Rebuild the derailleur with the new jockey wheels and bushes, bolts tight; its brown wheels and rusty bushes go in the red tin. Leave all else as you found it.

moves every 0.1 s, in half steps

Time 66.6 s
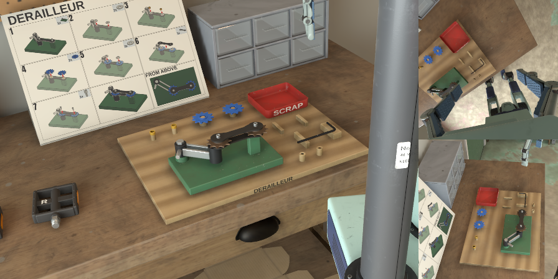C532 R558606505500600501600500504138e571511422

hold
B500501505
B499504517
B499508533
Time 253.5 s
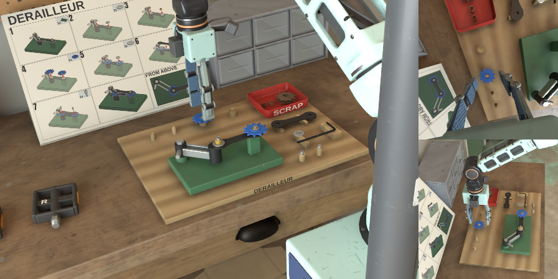C532 R482650528500600500541500409062e522543459

hold
R500500500
hold
hold
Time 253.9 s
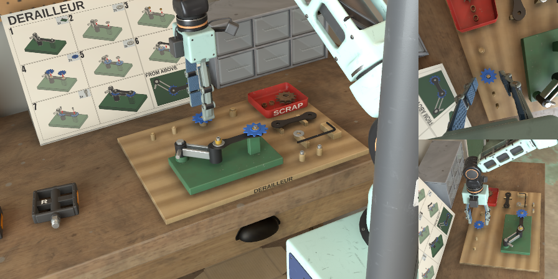C532 R482650528500600501541501409062e522543459

hold
hold
R500510500
R500518500
R500522500
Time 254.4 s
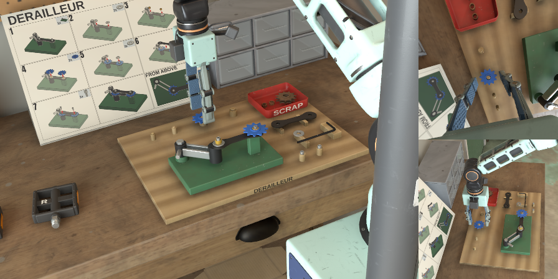C532 R482653528500600501541501409062e522544460

R500516500
R500510500
R500506500
hold
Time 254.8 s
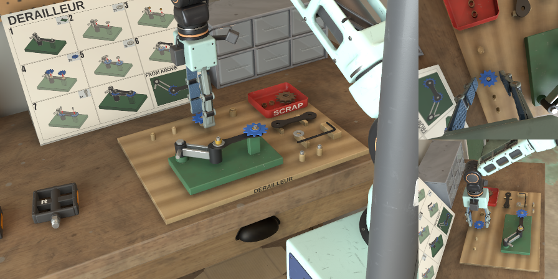C532 R482655528500600501541501409062e521545460

hold
R500500500500500500478
hold
hold
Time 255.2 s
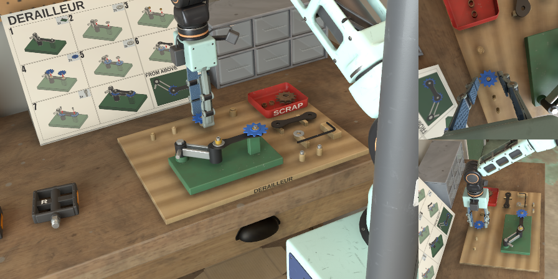C532 R482655528500600501541501409048e521545460

hold
hold
hold
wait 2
R500490500
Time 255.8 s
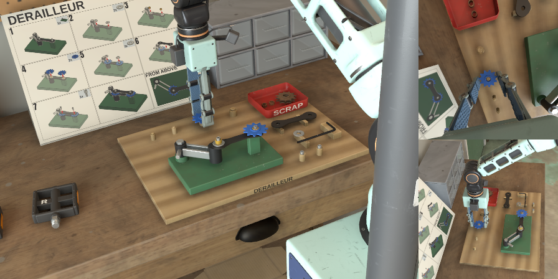C532 R482655528500600501541501409047e521545460

R501478497
R504466486
R506458470503500501500
R512450445505500502500
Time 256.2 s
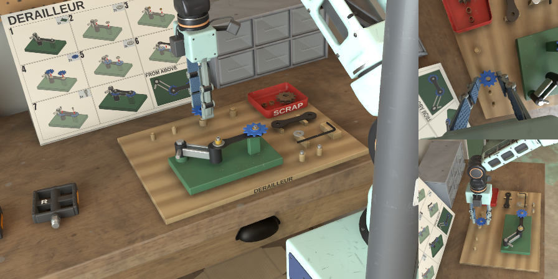C532 R483647524499600502541503409047e523539456

R517446422507500502500
R521452410507500502500
R522462407507500502500
R522476401505500502500
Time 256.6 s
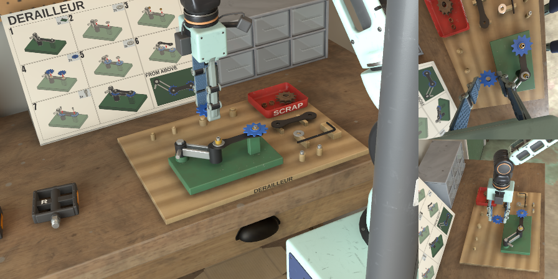C532 R488637504496599509541510409047e531523438

R522490399505500502500
R520498408505500502500
R518500419505498502500
R512500445503498503500
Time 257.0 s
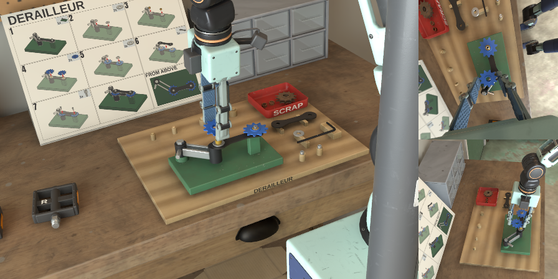C532 R492637484493599514541516410047e540514422

R506502468501500502500
R504502486
hold
hold
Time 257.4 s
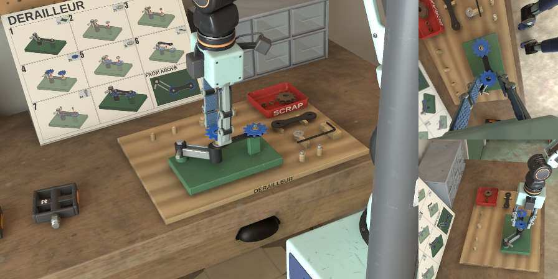C532 R492637482493599514541516410047e542513419

hold
hold
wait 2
R501510497
R501518496
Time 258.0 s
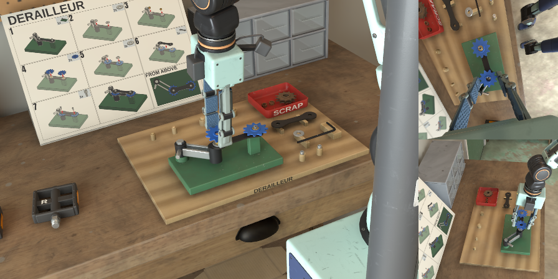C532 R493638481493599514541516410047e542513420

R499516498502500499500
R500508500
R499504503
hold
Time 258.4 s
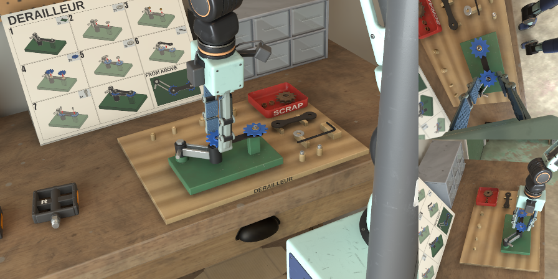C532 R492640481493599515541517410047e541514420

R499502503
R501504502
hold
R500502500
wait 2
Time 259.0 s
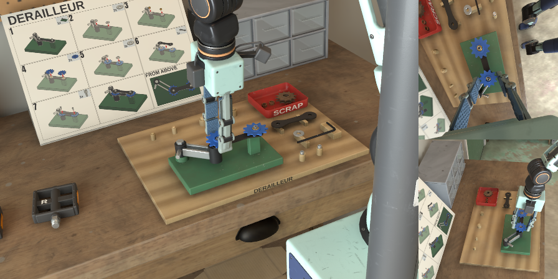C532 R492641481493599515541517410047e540514421

R498502501492500496500
R498504501483500493500
R499506503480500492500
R499504503482500491500
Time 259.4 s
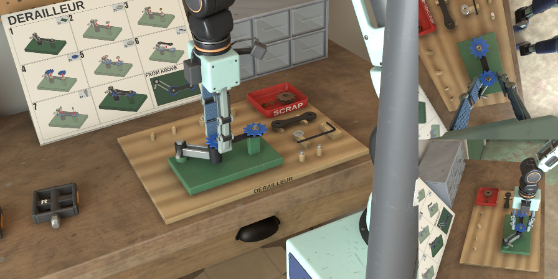C532 R492642482497600505541506409047e537516425

hold
R500502500497500499500
hold
R500500500
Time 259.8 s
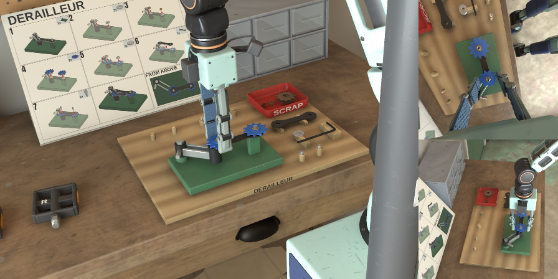C532 R492642482499600501541501409047e535517428

hold
hold
hold
R500500500500500500510
R500500500500500500509
